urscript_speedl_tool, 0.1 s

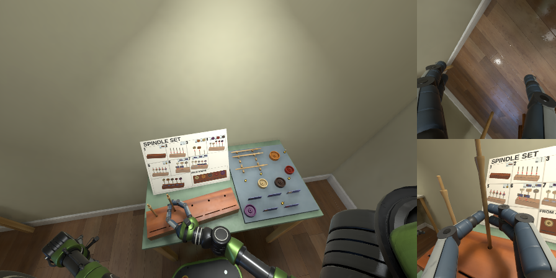R -152 715 252, -63 0 78, 78 0 63, 3, tips 0 -11 145, 12 9 146, -12 10 146. L -595 976 125, -33 91 25, 67 42 -61, 126, tips 0 75 145, 12 -74 147, -12 -74 147. Base. Head -9 49. Camera 1657, 0 75 66, 100 0 0

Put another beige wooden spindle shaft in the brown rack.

speedl(in_tool([-0.026, -0.003, 0.001, 0.00, 0.00, 0.00]), a=5) # right
rq_move(255) # right
set_thumb([0.000, 0.000, 0.000]) # right
set_index([0.000, 0.000, 0.000]) # right
set_middle([0.000, 0.000, 0.000]) # right
speedl(in_tool([0.000, 0.000, 0.000, 0.00, 0.00, 0.00]), a=5) # left
rq_move(0) # left
set_thumb([0.000, 0.000, 0.000]) # left
set_index([0.000, 0.000, 0.000]) # left
set_middle([0.000, 0.000, 0.000]) # left
set_base([0.000, 0.000, 0.00])
set_head([0.00, 0.00])
